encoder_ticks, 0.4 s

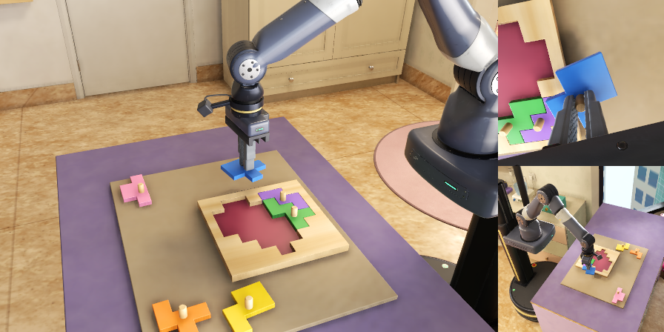R joints 11 49 74 0 56 -18, 572 -100 85, 0 0 -100, 12 -99 0, 12. Torso joints 505. Base. Camera 868 702 621, -30 -79 -54, -94 35 0
2175,2611,2891,2048,2690,1843,12,505,0,0,2048

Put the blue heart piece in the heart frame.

2075,2643,2823,2051,2725,2038,0,505,0,0,2048
